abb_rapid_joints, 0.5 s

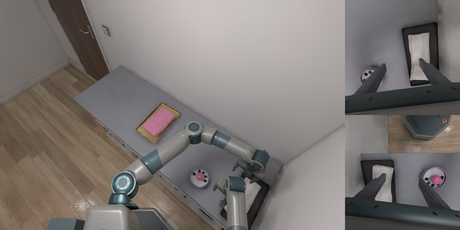R joints 96 -14 -90 67 -84 90 -140, 563 230 203, 1 0 -100, -67 74 -1, 100. L joints 89 44 -80 80 -93 99 87, 696 346 203, 0 1 -100, 77 -64 0, 100. Torso joints 700. Base. Camera 302 42 1283, -1 56 -83, 100 0 -1
T_ROB_R: MoveAbsJ [96.1,-14.5,-90.4,67.3,-84.5,90.4,-140.3], vmax, fine, tool0;
T_ROB_R: g_MoveTo 99.9;
T_ROB_L: MoveAbsJ [88.7,43.7,-79.8,80.3,-93.1,99.0,86.7], vmax, fine, tool0;
T_ROB_L: g_MoveTo 99.7;
Set_torso [699.8];
Set_base [0.0,0.0,0.0];

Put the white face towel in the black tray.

Stop;
